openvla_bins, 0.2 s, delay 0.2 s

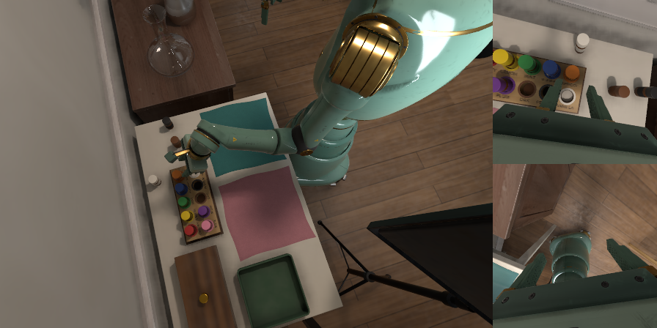R 95 -568 976, 0 28 96, 48 -84 25, 110. L -199 7 852, -48 38 79, -28 -92 27, 45. Base. Camera 1738, 0 -28 -96

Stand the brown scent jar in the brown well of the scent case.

128 128 128 128 128 128 255 115 100 138 128 128 127 113 128 128 128
